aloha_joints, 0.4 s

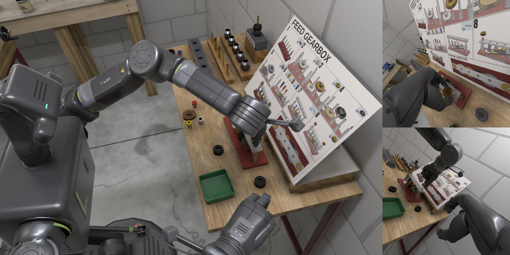R joints 88 70 -60 118 -91 42 -172, 518 -190 166, 37 34 -86, 64 58 50, 51, tips 15 14 124, 23 79 126, 6 79 125, -10 40 66, -21 39 59. L joints 129 -2 -117 60 96 -101 116, 602 52 134, 0 0 -100, -43 -91 0, 12, tips 15 -28 124, 15 -65 125, 6 -45 63, -10 -43 56, -22 -42 51. Torso joints 184. Base. Camera 404 -448 782, 2 67 -74, 98 -14 -10
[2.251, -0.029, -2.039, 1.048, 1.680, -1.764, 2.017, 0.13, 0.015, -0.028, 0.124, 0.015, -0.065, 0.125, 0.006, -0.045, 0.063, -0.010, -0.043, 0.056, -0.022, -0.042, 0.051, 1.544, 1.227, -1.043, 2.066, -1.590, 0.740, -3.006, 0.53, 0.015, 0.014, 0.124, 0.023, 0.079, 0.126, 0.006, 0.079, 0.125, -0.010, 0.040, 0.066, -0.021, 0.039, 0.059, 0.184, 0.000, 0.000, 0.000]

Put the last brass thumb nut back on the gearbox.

[2.240, -0.026, -2.041, 1.060, 1.671, -1.753, 2.031, 0.00, 0.016, -0.041, 0.120, 0.017, -0.053, 0.122, 0.006, -0.045, 0.063, -0.010, -0.044, 0.055, -0.021, -0.042, 0.051, 1.544, 1.228, -1.043, 2.067, -1.590, 0.740, -3.007, 0.53, 0.015, 0.015, 0.124, 0.023, 0.080, 0.125, 0.006, 0.078, 0.125, -0.010, 0.040, 0.066, -0.021, 0.039, 0.059, 0.184, 0.000, 0.000, 0.000]
